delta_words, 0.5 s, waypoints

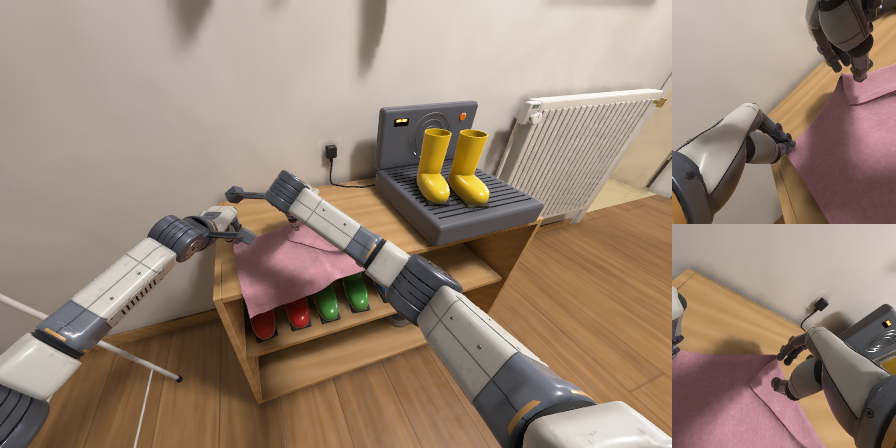R -97 375 537, -1 96 26, 2 -26 96, 27, tips 15 26 125, 23 68 126, 6 68 125, -10 40 66, -21 40 59. L -244 402 496, -2 92 39, 1 39 -92, 0, tips 14 -44 124, 24 -46 124, 6 -50 126, -10 -43 56, -22 -42 51. Head -19 36. Camera 430, 0 59 81, 100 0 0

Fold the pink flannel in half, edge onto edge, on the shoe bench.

R left 14 up 1 near 10 tipnear 4 cw 20 open 1t500500500i500500500m500500500r500500500l500500500 L right 0 tipaway 0t505469484i495514493m498516490r500500500l500500500
